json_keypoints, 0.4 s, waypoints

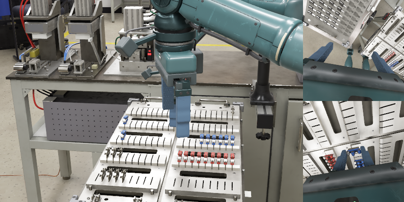R 427 -326 886, 1 0 -100, -32 -95 0, 39. L 530 174 1118, 0 0 -100, 0 -100 0, 110. Base. Camera 681 889 1432, -14 -92 -37, -99 16 -2
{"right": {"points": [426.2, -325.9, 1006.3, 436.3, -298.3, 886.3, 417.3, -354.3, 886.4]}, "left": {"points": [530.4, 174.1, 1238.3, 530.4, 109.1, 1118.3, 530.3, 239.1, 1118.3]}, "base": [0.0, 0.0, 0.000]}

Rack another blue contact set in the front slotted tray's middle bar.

{"right": {"points": [381.5, -299.4, 979.8, 385.1, -289.2, 859.8, 378.2, -309.4, 859.8]}, "left": {"points": [530.4, 174.1, 1238.2, 530.4, 109.1, 1118.2, 530.4, 239.1, 1118.2]}, "base": [-0.1, -0.1, 0.000]}
